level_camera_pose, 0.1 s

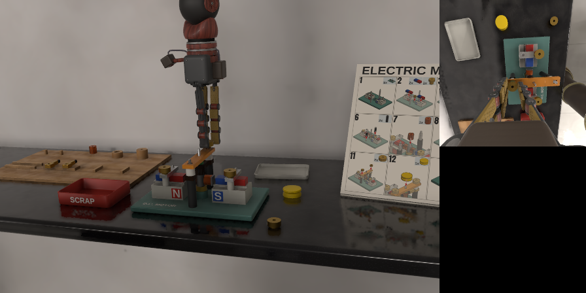R -40 243 1010, 0 100 0, -32 0 -95, 24. Camera 376, -1 26 97, 100 5 0
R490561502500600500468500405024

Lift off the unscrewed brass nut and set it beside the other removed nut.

R490561503501600500521500402020
